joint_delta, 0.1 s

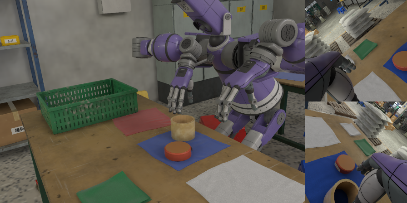R joints 134 6 -85 113 -116 85 -100, 425 149 128, -1 -1 -100, 88 48 -1, 96, tips 15 -12 123, 21 106 124, 4 106 125, -13 107 122. L joints 121 93 -61 106 94 -77 6, 464 438 200, 0 -1 -100, -99 14 0, 96, tips 15 12 123, 21 -106 124, 4 -106 125, -13 -107 122. Torso joints 274. Camera 988 913 471, -46 -83 -32, -86 51 -7

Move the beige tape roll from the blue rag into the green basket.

R498502500502496497503500 L500500501501500500501500
